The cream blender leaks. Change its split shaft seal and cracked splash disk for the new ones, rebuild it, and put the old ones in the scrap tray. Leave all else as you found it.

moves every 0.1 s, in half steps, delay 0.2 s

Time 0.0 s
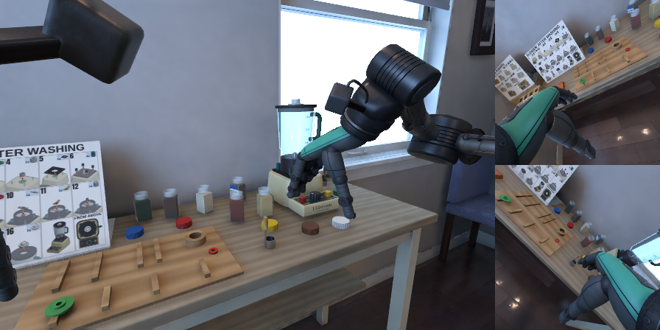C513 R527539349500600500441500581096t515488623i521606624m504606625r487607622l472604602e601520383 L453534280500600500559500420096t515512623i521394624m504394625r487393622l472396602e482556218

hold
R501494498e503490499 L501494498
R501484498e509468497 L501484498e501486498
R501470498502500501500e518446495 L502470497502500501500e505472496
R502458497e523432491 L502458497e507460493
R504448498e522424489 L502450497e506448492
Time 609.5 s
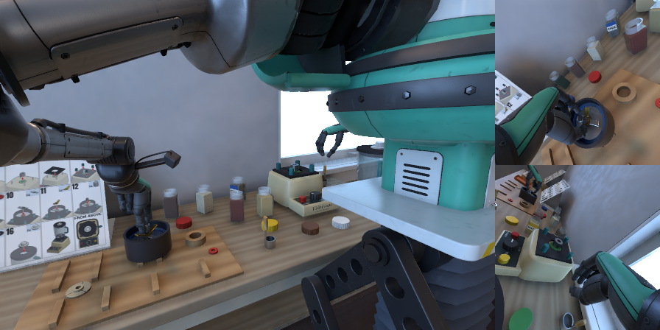C513 R573546486474596502404474506010t515535624i521559625m504560625r488560622l473562609e633452429 L434565380499600500514500401015t515474624i515432626m506456574r490460566l479461560e453493277

L501498498501514498500e504512501
L501500498500506500500
hold
hold
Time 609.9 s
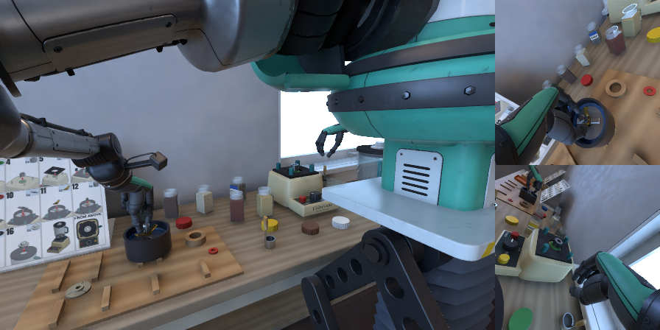C513 R573546486474596502404474506010t515535624i521559625m504560625r488560622l473562609e633452429 L434564380500600500498500400015t515474624i515432626m506456574r490460566l479461560e453494278

hold
hold
hold
L500500500
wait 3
L501500498t500495500i500506500
L504502498
Lt500495500i500506500
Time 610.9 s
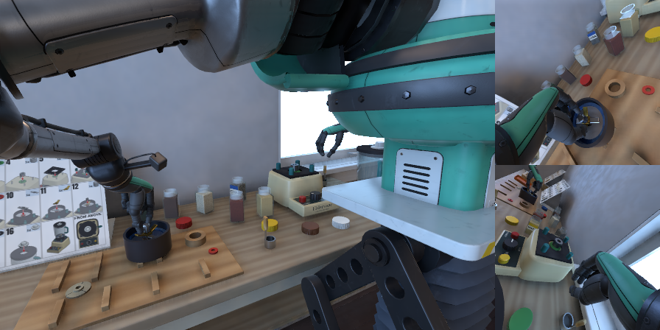C513 R573546486474596502404474506010t515535624i521559625m504560625r488560622l473562609e633452429 L434565380499600500497500400013t515473624i515434626m506456574r490460566l479461560e453494278

L503500499t500496500i500506500
L503500499500498500500t500496500i501506500
L501500498500494500500t500498500i500502499
L501500498500484500500t500495498i501507497l500500499
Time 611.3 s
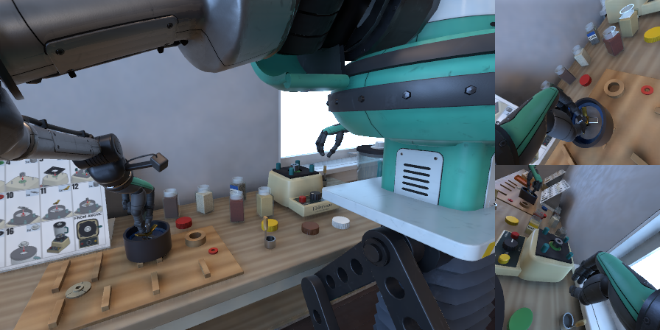C513 R573546486474596502404474506010t515535624i521559625m504560625r488560622l473562609e633452429 L435565380499600500498500400005t515468625i515440627m506456574r490460566l479461560e453494278

L501502498500476500500t501489497i502512496m500500497r500500497l500500497
L500502500500468500500t502486495i503516494
L500502500500466500500m500500497r500500497l501500497
L500502500500464500500t503486495i502514495m500500497r500500497l501499498
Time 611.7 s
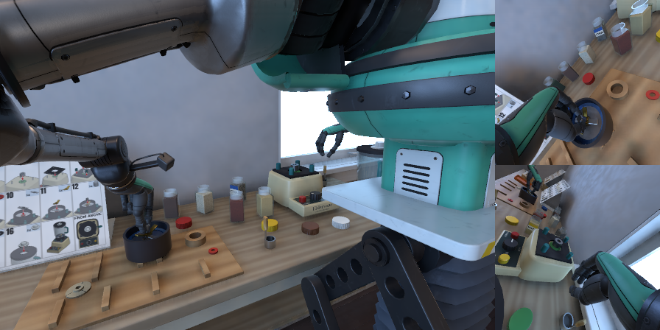C513 R573546486474596502404474506010t515535624i521559625m504560625r488560622l473562609e633452429 L435565380499600500513500401003t514467624i516442625m506456572r490460563l479461557e455496277

L501502498500464500500m500500497l501499498
L501502498500464500500m500500497r500500497l500500498
L501502498500464500500
L500502500500464500500m500500497r500499497l500500498
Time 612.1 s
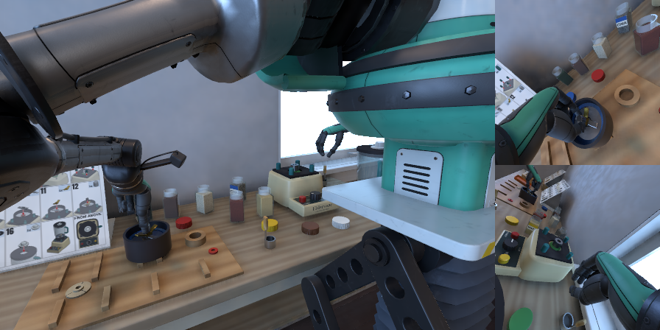C513 R573546486474596502404474506010t515535624i521559625m504560625r488560622l473562609e633452429 L435565380500600500537500407003t515467624i516442625m506456568r490460560l479460554e459502275

L500502500500464500500
L500502500500464500500m500500497r500499498l500499498
L502502501500464500500
L502502501499464502500m500499497r500499499l500499499
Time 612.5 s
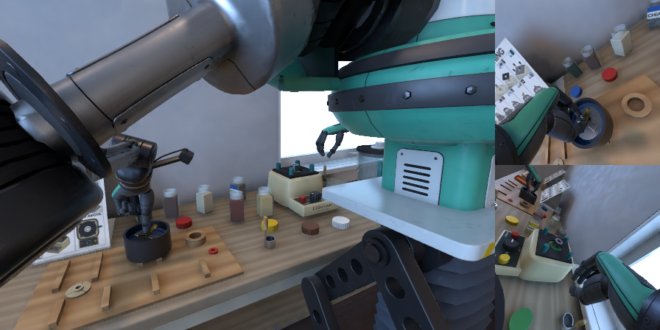C513 R573546486474596502404474506010t515535624i521559625m504560625r488560622l473562609e633452429 L435566380500600500560500420003t515467624i516442625m507456565r490459557l478460552e463509276

L503502499499464502500
L501502498500464500500
L500502500500464500500t503486496r500498499
L500502500498464499500
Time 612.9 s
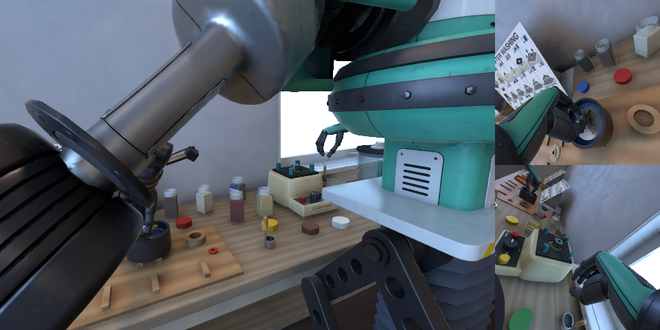C513 R573546486474596502404474506010t515535624i521559625m504560625r488560622l473562609e633452429 L435566380499600500578501437003t515467624i516442625m507455563r490459557l478459551e467516279

L500502500498464499500
L500502500498464499500
L500502500500464500500
L500502500500464500500
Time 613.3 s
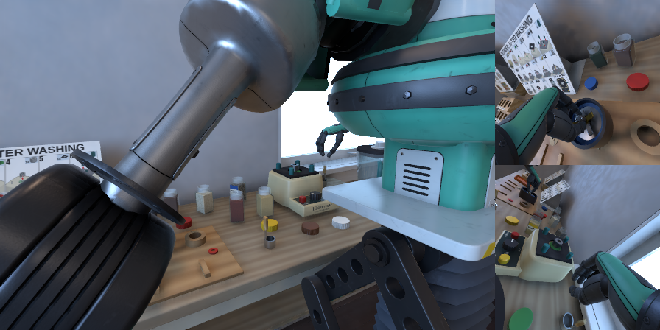C513 R573546486474596502404474506010t515535624i521559625m504560625r488560622l473562609e633452429 L435566380500600500591500459004t515467624i516442625m507455563r490457556l478459551e470523285

L501502498500464500500
L501502498500464500500
L500502500498464499500
L502502501498464499500
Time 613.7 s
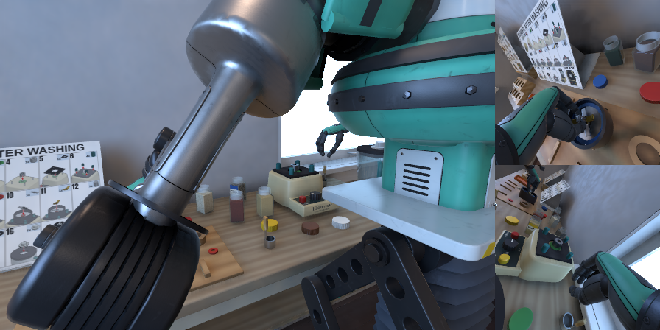C513 R573546486474596502404474506010t515535624i521559625m504560625r488560622l473562609e633452429 L435566380499600501599501484003t515467624i516442625m507455562r490457556l478459551e473528291

L502502501498464499500
L500502500500464500500
L500502500500466500500
L500502500500472500500
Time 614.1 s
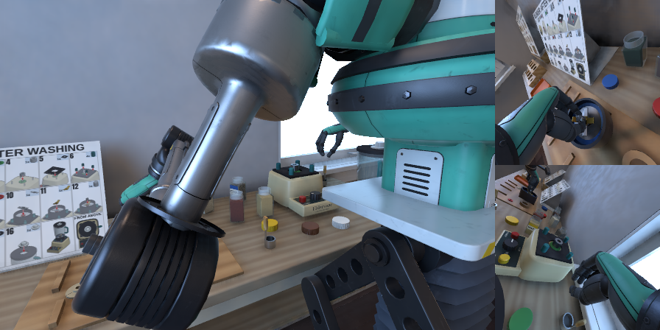C513 R573546486474596502404474506010t515535624i521559625m504560625r488560622l473562609e633452429 L435566380500600500600500509004t515467624i516442625m507455562r490457556l478459551e475533299

L500502500498480499500
L500502500498488499500
hold
hold
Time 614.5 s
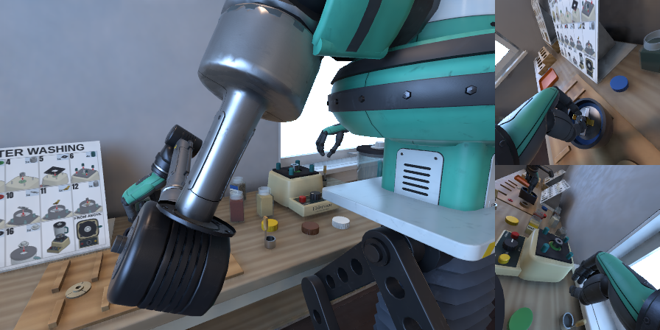C513 R573546486474596502404474506010t515535624i521559625m504560625r488560622l473562609e633452429 L435566380500600500597500525004t515467624i516442625m507455562r490457556l478459551e477535304

hold
Lt502493498i501506498
Lt499500500i500501500
Lt500501500i500499500
Lt500502500i500499500
Li500498500
Lt501502500i500498500
Lt500505500i499493500m500501504r500502504l500501501
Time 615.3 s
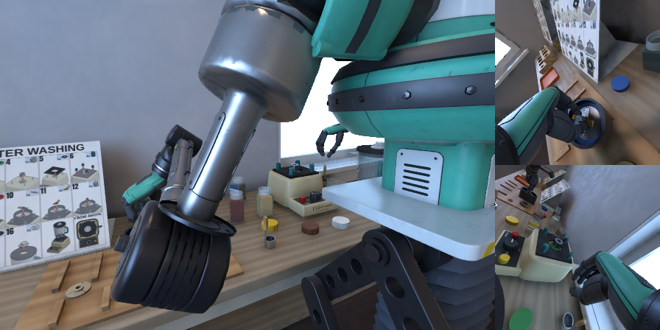C513 R573546486474596502404474506010t515535624i521559625m504560625r488560622l473562609e633452429 L435566380500600500597500525007t515469624i516440626m507455562r490457556l478459551e477535304

Lt500504500l501502505
Lt500502500m500501508r500502507l500501504
Lm500500505
Lm500499504r500501504l500500502
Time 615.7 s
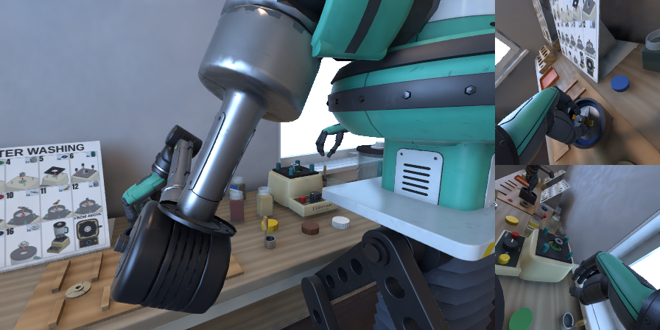C513 R573546486474596502404474506010t515535624i521559625m504560625r488560622l473562609e633452429 L435566380500600500597500525014t515474624i515434626m507456566r490459560l478460554e477535304

Lm500500502
L500500500500502500500m499500502r500500502
L500500500500508500500m499500502l500500502
L500498500500520500500m500500502
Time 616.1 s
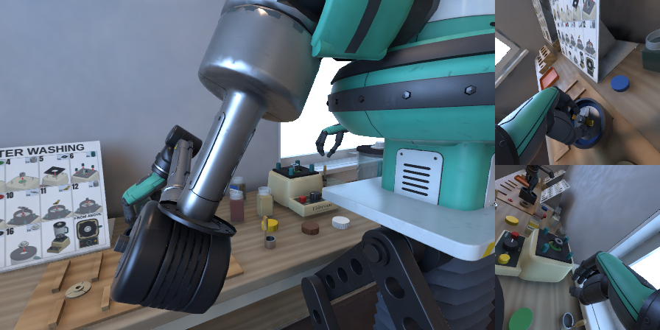C513 R573546486474596502404474506010t515535624i521559625m504560625r488560622l473562609e633452429 L435566380500600500597500524014t515474624i515433626m506456572r490460565l478460557e477535304

L498498499500532500500
L498498499502540501500m500500501l501501501
L500498500500544500500
L500498500500544500500
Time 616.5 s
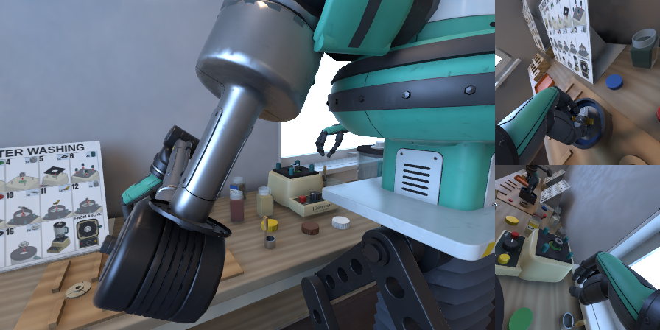C513 R573546486474596502404474506010t515535624i521559625m504560625r488560622l473562609e633452429 L435566380500600500600500505014t515473624i515432626m506456574r490460566l478461559e475533298

L500498500500544500500e481468453
L500498500500546500500e481466453
L500496500500546500500e482466456
L500498500501546498500e485466458
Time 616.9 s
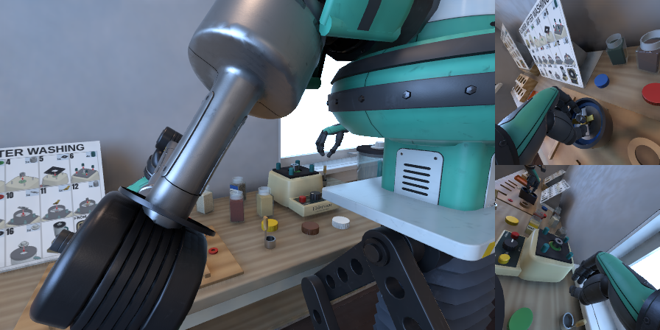C513 R573546486474596502404474506010t515535624i521559625m504560625r488560622l473562609e633452429 L435566380499600499596500474014t515473624i515432626m506456574r490460566l479461559e472527289

L500498500501546498500e486464461
L500498500500546500500e483462464
L500500500502544501500e483462469
L500500500500544500500e483462471
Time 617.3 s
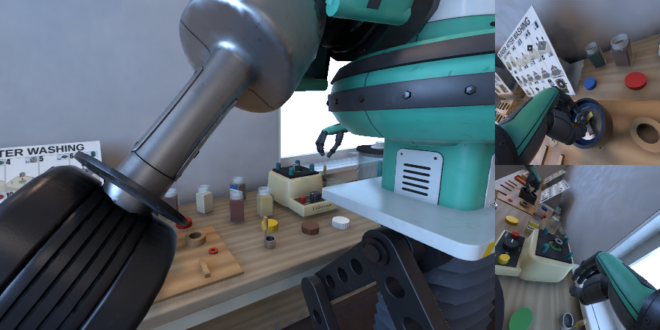C513 R573546486474596502404474506010t515535624i521559625m504560625r488560622l473562609e633452429 L435565380500600499583500444014t515473624i515432626m506456574r490460566l479461559e469520282

L500498500500544500500e481460475
L500498500500546500500
L498500499501546498500
L500498500501546498500
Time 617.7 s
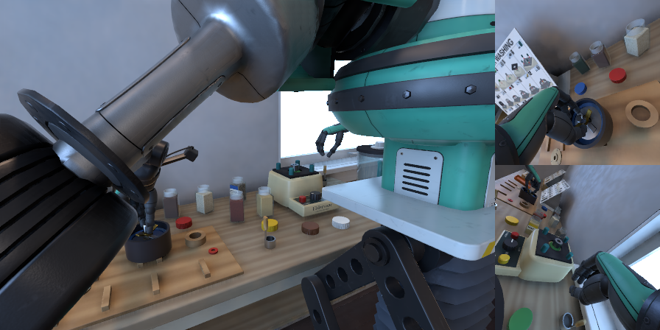C513 R573546486474596502404474506010t515535624i521559625m504560625r488560622l473562609e633452429 L435565380499600499561500421014t515473624i515432626m506456574r490460566l479461559e464511277

L500498500500544500500
L500498500500544500500
L498498499500546500500
L498498499501546498500
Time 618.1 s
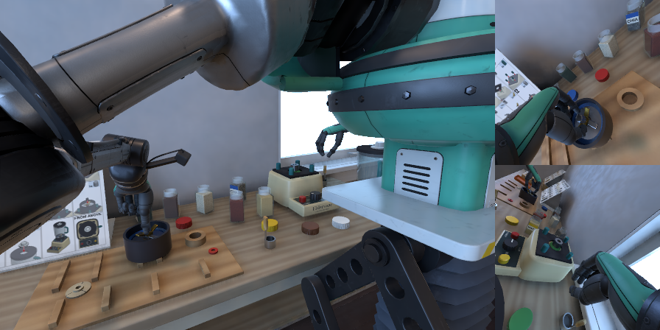C513 R573546486474596502404474506010t515535624i521559625m504560625r488560622l473562609e633452429 L435565380499600499533500406014t515473624i515432626m506456574r490460566l479461559e459503275

L499498502501544498500
L499498502500536500500
L500500500500526500500
L501500498500514500500
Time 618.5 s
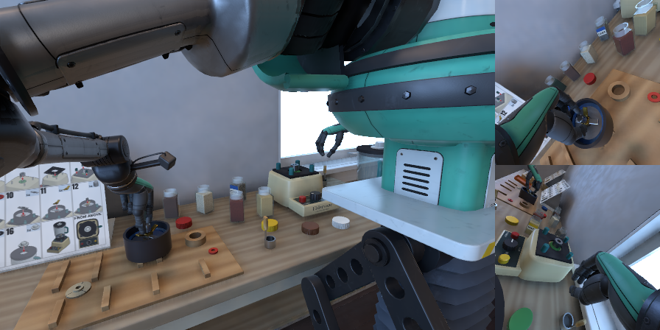C513 R573546486474596502404474506010t515535624i521559625m504560625r488560622l473562609e633452429 L435565380499600500504500400014t515473624i515432626m506456574r490460566l479461559e454495277

L500498500500506500500
L500498500
hold
hold
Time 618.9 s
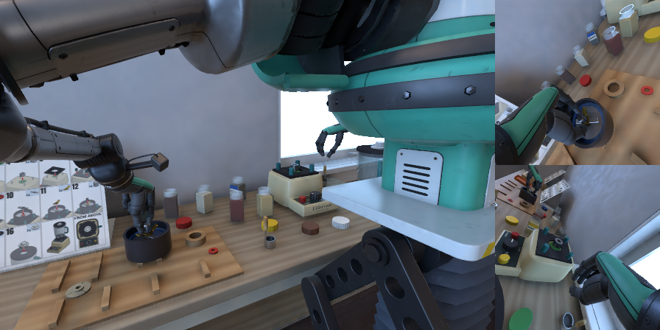C513 R573546486474596502404474506010t515535624i521559625m504560625r488560622l473562609e633452429 L435565380499600500497500400014t515473624i515432626m506456574r490460566l479461559e453495278

Lt500496500i500506500
L503500499
Lt500496500i501506500
Lt500496500i501506500
L500500500498498499500i501506500
L500500500498492499500t500496500i500501499
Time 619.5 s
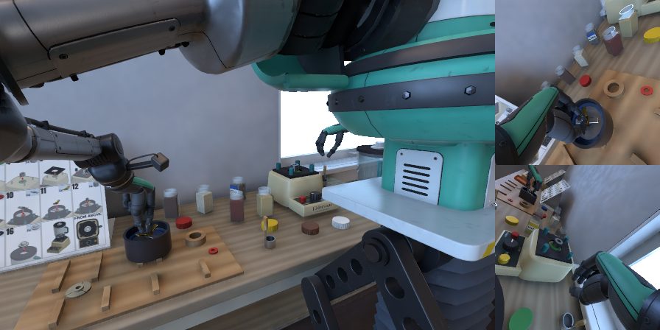C513 R573546486474596502404474506010t515535624i521559625m504560625r488560622l473562609e633452429 L435565380499600500497500400007t515469624i516439626m506456574r490460566l479461559e453495278

L501500498500484500500t501496499i501507498
L501502498500474500500t501491497i502512496m500500497r500500498l500499498
L501502498500466500500t502487495i503516494r500500497l501500497
L500502500500462500500m500500497l501500497
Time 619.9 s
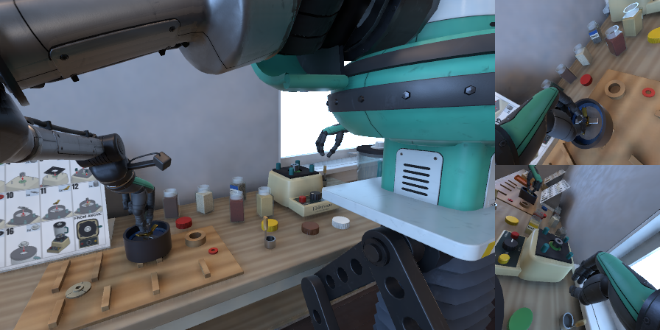C513 R573546486474596502404474506010t515535624i521559625m504560625r488560622l473562609e633452429 L435565380500600499505499400004t515468624i516440626m506456574r490460566l479461559e454496277

L500502500502462501500t502488497i501512496m500500497r500500497l501500498
L500500500502462501500t502489497i500510497m500500497r500500497l500500498
L501502498500462500500t503487496i501511496m500500497r500500497l500500498
L500502500500460500500t504486496i502513496m500500497r500500497l500500498
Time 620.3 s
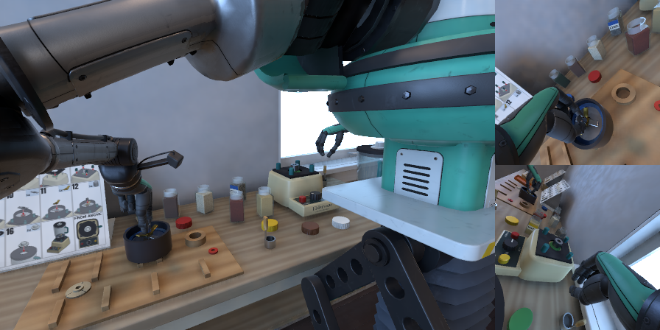C513 R573546486474596502404474506010t515535624i521559625m504560625r488560622l473562609e633452429 L435565380500600500531500405004t514468624i516443625m506456569r491460562l479461556e459502275

L500502500500460500500i502513495m500500497r500500497l500499498
L500502500500462500500m500500497l500499498
L500502500499462502500m500500497r499499498
L500502500499462502500
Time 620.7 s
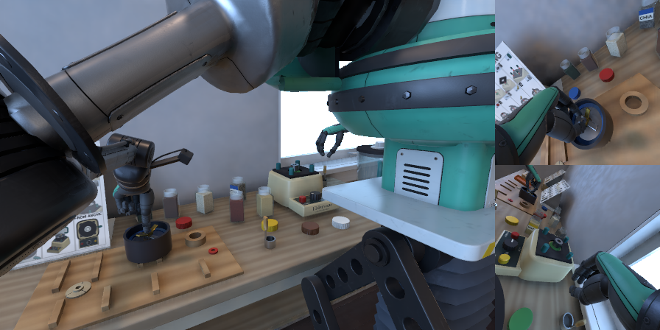C513 R573546486474596502404474506010t515535624i521559625m504560625r488560622l473562609e633452429 L435565380500600500555500417004t514468624i516443625m506456566r491460558l479460553e464510276

L500502500500460500500m500499498r500499499l500499499
L500502500500460500500
L500502500500462500500i502511496r500498499l500499499
L500502500500462500500
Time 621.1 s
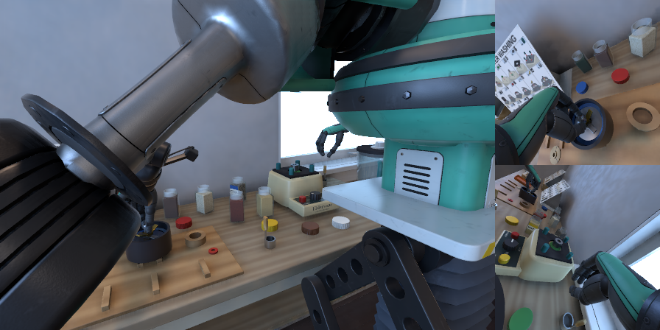C513 R573546486474596502404474506010t515535624i521559625m504560625r488560622l473562609e633452429 L435565380500600500576500435004t515468624i516443625m506455563r490459557l479459551e468517280

L500502500498462499500
L502502501498462499500
L500502500500462500500
L500502500500460500500
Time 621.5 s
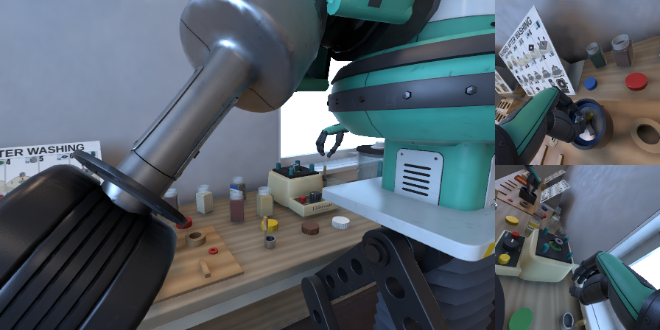C513 R573546486474596502404474506010t515535624i521559625m504560625r488560622l473562609e633452429 L435565380500600500591500458004t515468624i516443625m506455562r490458556l478458551e470524285

L500502500499460502500
L500502500497462501500
L500502500498462499500
L500502500500462500500
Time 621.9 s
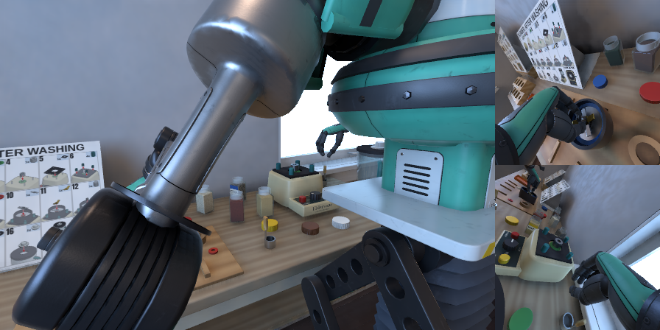C513 R573546486474596502404474506010t515535624i521559625m504560625r488560622l473562609e633452429 L435565380499600500599501484004t515468624i516443625m506455562r490458556l478458551e473529293

L500502500500462500500
L500502500500464500500
L500502500498468499500
L500502500498478499500
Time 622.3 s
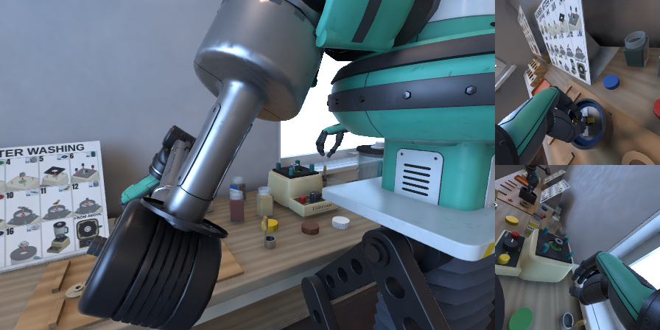C513 R573546486474596502404474506010t515535624i521559625m504560625r488560622l473562609e633452429 L435565380499600500599501511004t515468624i516443625m506455562r490458556l478458551e476534301

L500502500500488500500
hold
L498502499500498500500
hold
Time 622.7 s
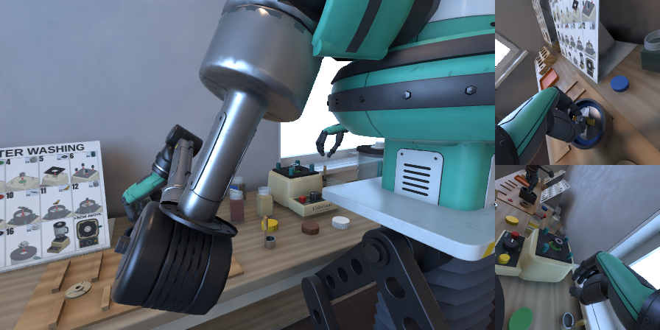C513 R573546486474596502404474506010t515535624i521559625m504560625r488560622l473562609e633452429 L435566380499600500597501525004t515468624i516443625m506455562r490458556l478458551e478535304

hold
Lt502493498i501506498
Lt501500500i500501500
Lt500501500i500499500
Lt500501500i500498500
L500502500t500502500i500498500
Lt500502500i499497500
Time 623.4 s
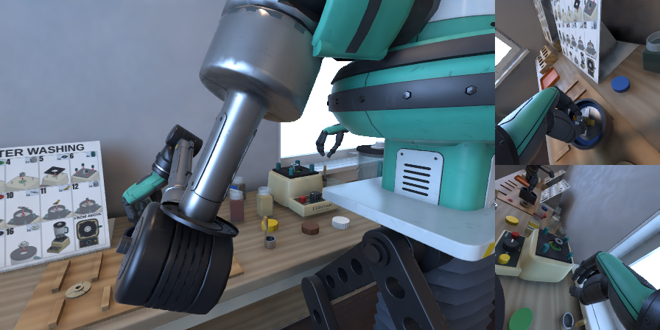C513 R573546486474596502404474506010t515535624i521559625m504560625r488560622l473562609e633452429 L435566380499600500597501525007t515470624i516442625m506455562r490458556l478458551e478536304

Lt500505500i499493500m500501504r500500503l500501503
Lt500503500i499493500r500501504
Lt500501500m500501507r500503504l501502506
Lm500500505r500501505
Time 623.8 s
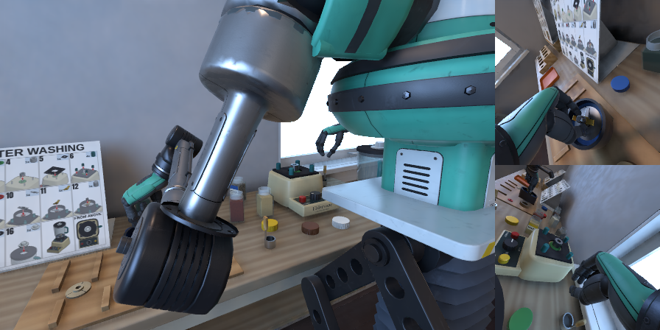C513 R573546486474596502404474506010t515535624i521559625m504560625r488560622l473562609e633452429 L435566380499600500597501525013t515474624i516436625m506455565r490458558l478459552e478536304

Lm500499504r500501504l500500503
Lm500500502r500499503l500500502
L500498500500504500500m500500502r500500502l500500502
L500498500500510500500m500500502r500500502
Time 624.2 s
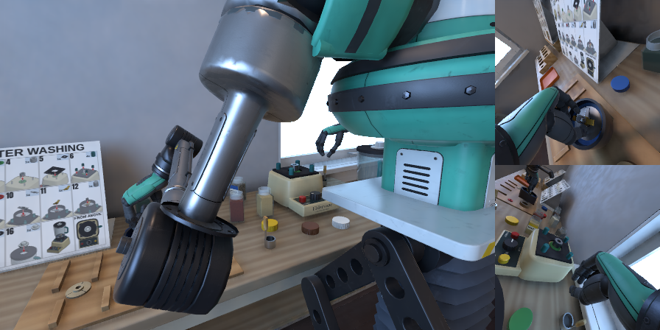C513 R573546486474596502404474506010t515535624i521559625m504560625r488560622l473562609e633452429 L435566380499600500597501525015t515474624i515433625m506456571r490460564l479460558e478536304

L500498500500520500500m500500502
L500500500500530500500
L500500500500538500500m500500501
L500498500500544500500m500500501
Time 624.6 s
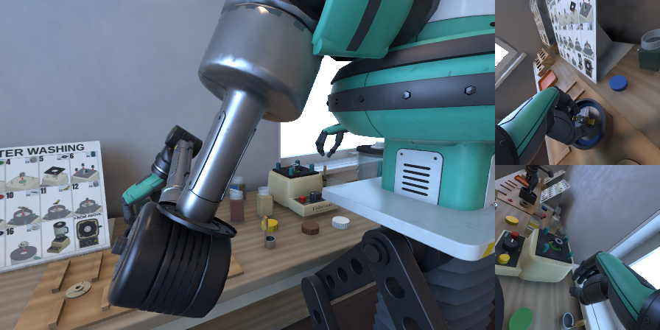C513 R573546486474596502404474506010t515535624i521559625m504560625r488560622l473562609e633452429 L435566380499600500599501516014t515474624i515433625m507456573r490460566l479461559e477534300

L500498500500546500500
L500498500500546500500
L500498500500546500500e480466455
L500498500500546500500e479464456
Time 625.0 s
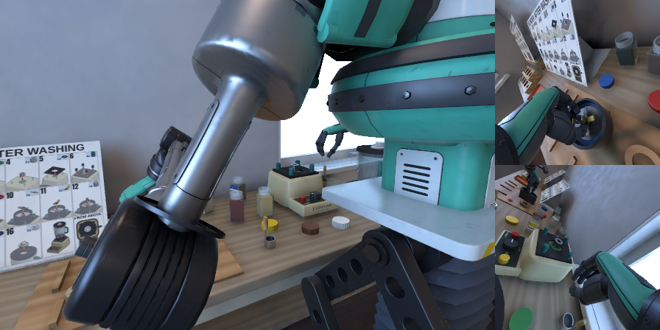C513 R573546486474596502404474506010t515535624i521559625m504560625r488560622l473562609e633452429 L435566380499600500599501485014t515474624i515433625m507456574r490460566l479461559e474529292

L500498500501544498500e482464459
L500498500501544498500
L500496500500546500500
L500498500500546500500
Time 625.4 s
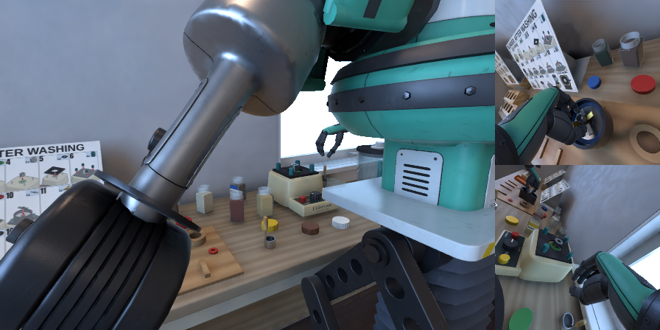C513 R573546486474596502404474506010t515535624i521559625m504560625r488560622l473562609e633452429 L435566380500600500589500455014t515474624i515433625m507456574r490460566l479461559e470522283

L500498500500546500500
L500498500501544498500
L498498499501544498500
L498498499500546500500
